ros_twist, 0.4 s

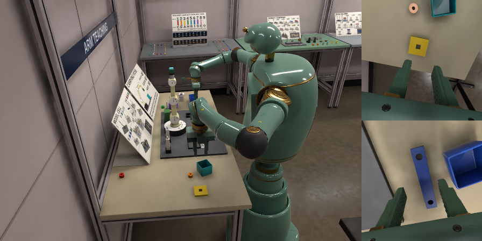R 448 -518 922, 1 1 -100, 20 -98 -1, 50. L 333 304 1050, -1 -1 -100, -98 -21 1, 33. Base. Camera 240 1206 1727, 16 -85 -50, -99 -16 -5

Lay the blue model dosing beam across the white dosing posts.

right_twist: {linear: {x: -0.004, y: -0.002, z: -0.011}, angular: {x: 0.00, y: 0.00, z: 0.00}}
right_gripper: {position: 0.050}
left_twist: {linear: {x: 0.000, y: 0.000, z: -0.001}, angular: {x: 0.01, y: -0.01, z: 0.00}}
left_gripper: {position: 0.033}
cmd_vel: {linear: {x: 0.000, y: 0.000}, angular: {z: 0.000}}
